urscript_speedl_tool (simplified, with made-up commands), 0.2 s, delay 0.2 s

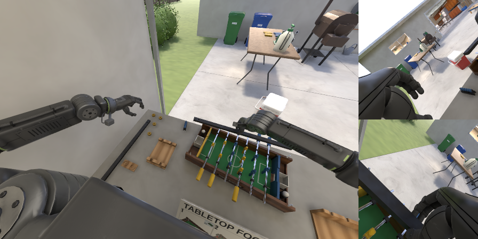R 308 504 367, -2 100 -3, 29 3 96, 17, tips 13 24 104, 20 54 105, 5 54 105, -8 34 48, -18 34 44. L -194 391 405, 27 91 30, -61 41 -68, 35, tips 13 -16 104, 20 -63 106, 5 -63 105, -8 -33 56, -18 -33 50. Base. Camera 681, 0 75 66, 100 0 0

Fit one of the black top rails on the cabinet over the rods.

right: speedl(in_tool([-0.033, 0.044, 0.109, -0.03, 0.01, 0.16]), a=5)
right: rq_move(247)
right: set_thumb([0.000, 0.000, 0.000])
right: set_index([0.000, 0.000, 0.000])
right: set_middle([0.000, 0.000, 0.000])
right: set_ring([0.000, 0.000, 0.000])
right: set_little([0.000, 0.000, 0.000])
left: speedl(in_tool([0.000, 0.000, 0.000, 0.00, 0.00, 0.00]), a=5)
left: rq_move(145)
left: set_thumb([0.000, 0.000, 0.000])
left: set_index([0.000, 0.000, 0.000])
left: set_middle([0.000, 0.000, 0.000])
left: set_ring([0.000, 0.000, 0.000])
left: set_little([0.000, 0.000, 0.000])
set_base([0.000, 0.000, 0.00])
